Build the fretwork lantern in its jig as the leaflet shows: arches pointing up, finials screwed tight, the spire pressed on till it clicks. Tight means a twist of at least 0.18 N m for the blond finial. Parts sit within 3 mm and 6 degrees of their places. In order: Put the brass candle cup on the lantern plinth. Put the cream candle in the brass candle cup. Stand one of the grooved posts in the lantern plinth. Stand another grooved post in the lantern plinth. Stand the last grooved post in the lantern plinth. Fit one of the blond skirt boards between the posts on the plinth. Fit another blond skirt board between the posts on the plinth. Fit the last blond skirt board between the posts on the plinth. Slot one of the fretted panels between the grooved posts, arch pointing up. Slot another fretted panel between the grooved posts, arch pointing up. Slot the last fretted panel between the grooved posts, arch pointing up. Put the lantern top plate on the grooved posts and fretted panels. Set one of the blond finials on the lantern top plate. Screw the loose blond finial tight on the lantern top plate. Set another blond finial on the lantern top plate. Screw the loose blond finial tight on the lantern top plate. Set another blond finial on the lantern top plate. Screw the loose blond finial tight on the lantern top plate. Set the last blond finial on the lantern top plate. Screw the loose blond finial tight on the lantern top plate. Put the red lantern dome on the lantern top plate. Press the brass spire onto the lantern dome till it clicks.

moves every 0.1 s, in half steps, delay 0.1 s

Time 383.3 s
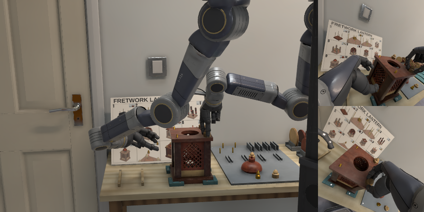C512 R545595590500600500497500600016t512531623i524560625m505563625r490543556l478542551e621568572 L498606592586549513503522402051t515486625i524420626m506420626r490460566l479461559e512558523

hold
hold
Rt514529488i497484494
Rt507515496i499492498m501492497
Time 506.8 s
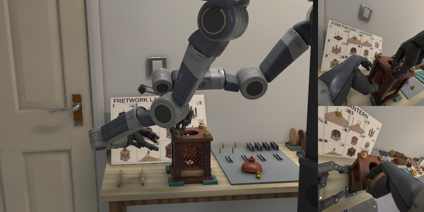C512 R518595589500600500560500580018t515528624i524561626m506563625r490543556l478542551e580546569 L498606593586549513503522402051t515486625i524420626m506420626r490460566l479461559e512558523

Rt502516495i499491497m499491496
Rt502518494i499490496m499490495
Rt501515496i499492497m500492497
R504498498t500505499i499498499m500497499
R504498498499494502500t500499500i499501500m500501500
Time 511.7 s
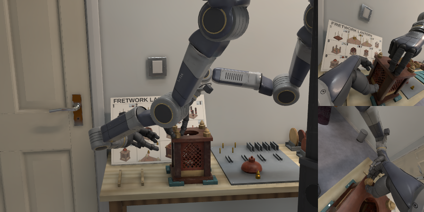C512 R519595589500600500401500484017t515530624i524563625m506563625r490541558l479540553e620561589 L498606592586549513503522402051t515486625i524420626m506420626r490460566l479461559e512558523

R501498498500582500500m500492497l500501499
R501498498502582501500
R501498498503584500500r499501499l500501499
R501498498501584498500e457492492
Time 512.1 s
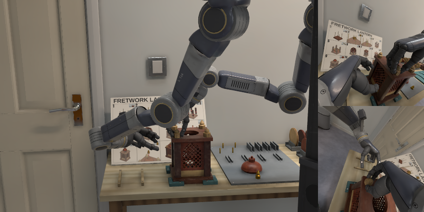C512 R519595589499600500410500545017t515530624i524562625m505562624r490542556l478541551e618564581 L498605592586549513503522402051t515486625i524420626m506420626r490460566l479461559e512558523

R501498498501582498500
R501498498500582500500
R501498498500582500500
R501498498500582497500
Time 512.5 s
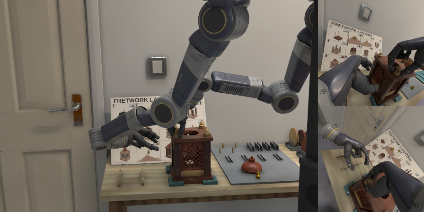C512 R518595588499600500453500588017t514530624i524562625m505562624r490542556l478542551e606561579 L498606592586549513503522402051t515486625i524420626m506420626r490460566l479461559e512558523

R500498500500584497500
R502498501501584498500
R503498500501582498500
R503498500498582499500
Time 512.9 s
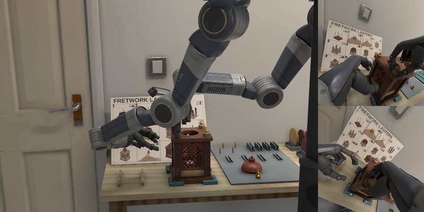C512 R518595589499600501513500599017t514530624i524562625m505562624r490542556l478542551e590554574 L498606592586549514503522402051t515486625i524420626m506420626r490460566l479461559e512558523

R503498500498572499500t505519493m501493497r500501500
R504498498498558499500
R504498498498534499500
R504498498498512499500
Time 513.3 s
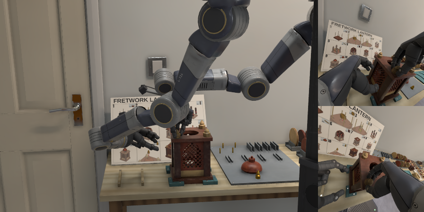C512 R518595589499600500558500582017t514529624i525562625m506562624r490543556l478542551e581547569 L498606592586549514503522402051t515486625i524420626m506420626r490460566l479461559e512558523

hold
hold
R501498498t502510497i498494498m500497499
R501500498498496499500t499500500i500499500m499500500
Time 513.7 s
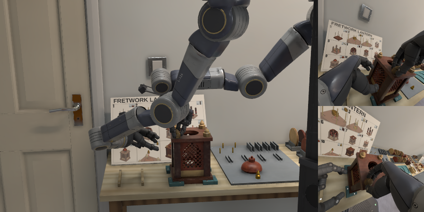C512 R518595589499600500560500580018t515529624i524562625m506562624r490543556l478542551e580546569 L498606592586549514503522402051t515486625i524420626m506420626r490460566l479461559e512558523

R501500498498472499500t500499500i500502500m500502500
R503500500498442499500t500498500i500503500m500503500e542532528
R503500500500416500500t501497500i500504500m501504500
R504500498500398500500t500494500i500507500m500506500r500499502l500499501
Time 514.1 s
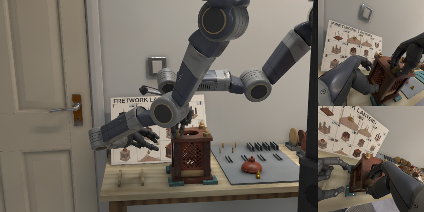C512 R518595589500600500525500597024t515526624i525565625m506565625r490543556l478542551e589553574 L498606592586549514503522402051t515486625i524420626m506420626r490460566l479461559e512558523

R505498497500390500500t500494500r500500504l501497503
R505498497500390500500t500497501i499504500r500499505l500499504
R505498497500390500500t501500500m500502500r500499503l500499503
R503500497500390500500t501501500r500497504l501500505e581524519
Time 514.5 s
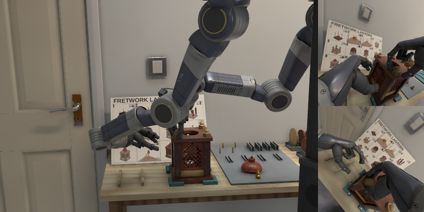C512 R519595588501600500445501584034t515521624i524571625m506571625r490542561l478540555e609562579 L498606592586549514503522402051t515486625i524420626m506420626r490460566l479461559e512558523

R501498498502392501500m501501501r500498504
R502498501499394502500l501500504
R502500501499396502500r500500502l500500502
R502500501499396502500r500500502
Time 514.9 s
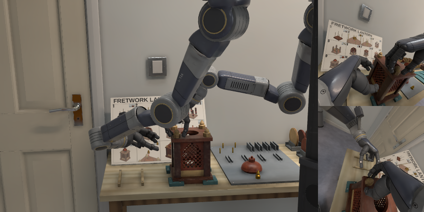C512 R518595588500600500402500519034t515522624i524571625m507572626r490540565l479539559e620564585 L498606592586549514503522402051t515486625i524420626m506420626r490460566l479461559e512558523

R503500503500396500500
R503498503498394499500
R503498500498392499500
R501498498497392500500
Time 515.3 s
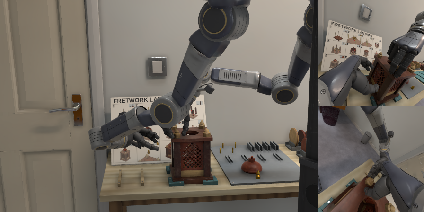C512 R519596589500600502418501443034t515522624i524571625m507572626r490540566l479539560e614555597 L498606593586549513503522402051t515486625i524420626m506420626r490460566l479461559e512558523

R500496500497390500500
R501496498498390499500
R501494498498402499500
R501494498497420500500
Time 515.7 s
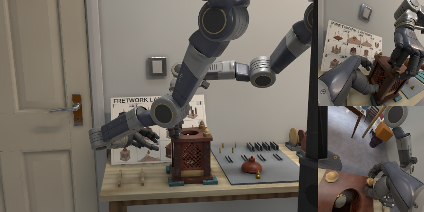C512 R519596589500600501483501401034t515522624i524571625m507571626r490540566l479539560e594539601 L498606593586549513503522402051t515486625i524420626m506420626r490460566l479461559e512558523

R503496497499448502500
hold
R506498500
R504498501500500500500
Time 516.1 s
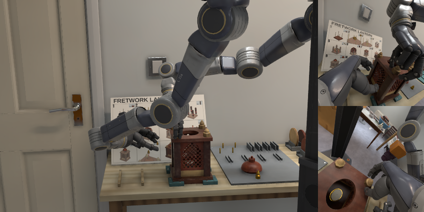C512 R518595588500600500506500400034t515522624i524571625m507571626r490540566l479539560e586534599 L498606592586549514503522402051t515486625i524420626m506420626r490460566l479461559e512558523

hold
hold
Rt500501500i500499500m500498499
Rt500504500i500495500m500494499
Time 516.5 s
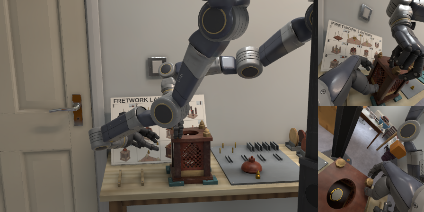C512 R518595588500600500506500400034t515522624i524571625m507571625r490540566l479539560e586534598 L498606592586549513503522402051t515486625i524420626m506420626r490460566l479461559e512558523

Rm500495500
R504498501500502500500t500503500i500495500m500496500
Rt500503500i500495500m500496500
R504498498500504500500t500503500i500495500m500495500
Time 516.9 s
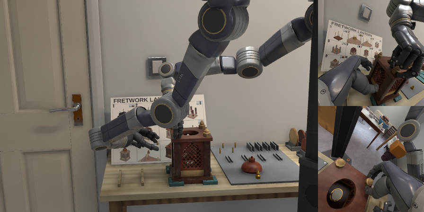C512 R518595589500600500505500400024t515526624i524565626m507565625r490540566l479539560e586534598 L498606592586549514503522402051t515486625i524420626m506420626r490460566l479461559e512558523

R504498498500524500500t500503500i500499500m500495500e524512515
R504500501500546500500t500499500i500499500m499500500
R506500500500564500500t500507498i499495498m499497498r500501499l500500499
R506500500500576500500t502515496i499491497m499493497r500500497l500500497
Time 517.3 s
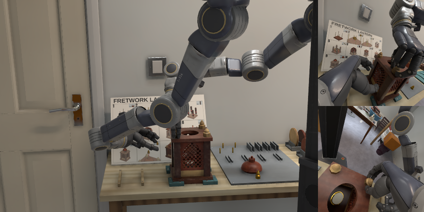C512 R518595589500600500475500403021t515527624i524563625m506563625r490540566l479539559e596540602 L498606592586549514503522402051t515486625i524420626m506420626r490460566l479461559e512558523

R504498498502582501500t502521494i498489497m500490496l501500497
R503498500502582501500t502513497i499494498m500493497r500500497
R503498500499582502500i499493498m500492497r500500497l501501498e564546483
R503498500500582500500t502515495i499492497m499491496r500500497l500500498
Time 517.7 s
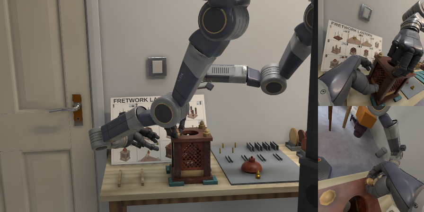C512 R518595589500600500424500436018t515529624i524562625m506563625r490540562l479540556e612552599 L498606592586549514503522402051t515486625i524420626m506420626r490460566l479461559e512558523

R503498500500582500500t502517495i498491497m499490496r500500497l500500498
R503498500500582500500t502518494m499489495r500500497l500500498
R503498500500584500500i498491497l500501498
R503498500500584500500r500501497l500501498
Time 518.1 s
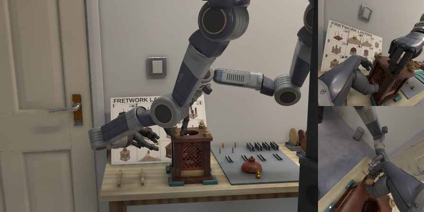C512 R518595588500600500400500492018t515530624i524562625m505563625r490540559l479540553e620561591 L498606592586549513503522402051t515486625i524420626m506420626r490460566l479461559e512558523

R503498500500582500500
R503498500500582500500
R503498500501582498500r500501499l500501499
R503498500501582498500
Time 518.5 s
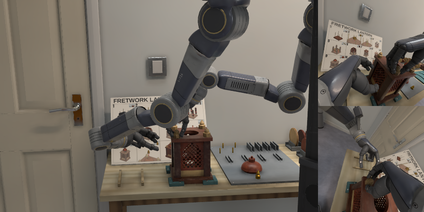C512 R518595588500600499414501551018t515530624i524562625m505563625r490541557l478541552e617564583 L498606592586549513503522402051t515486625i524420626m506420626r490460566l479461559e512558523

R503498500503584500500
R504498501502584501500t501514496i499492498m500491497r499501499e439482495
R504498501500582500500t501512497i499493498m501492497
R504498501500582500500t501511497r500502499
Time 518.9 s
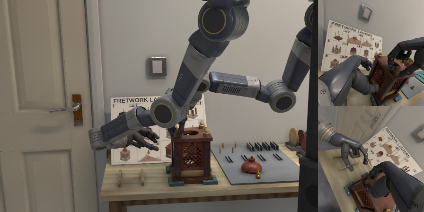C512 R518595589500600500460500592018t515529624i524562625m506563625r490542556l478542551e605561580 L498606592586549513503522402051t515486625i524420626m506420626r490460566l479461559e512558523

R503498500500582500500t501512497i499494498m500493497
R503498500500582500500
R504498498500582500500
R504498498500580500500
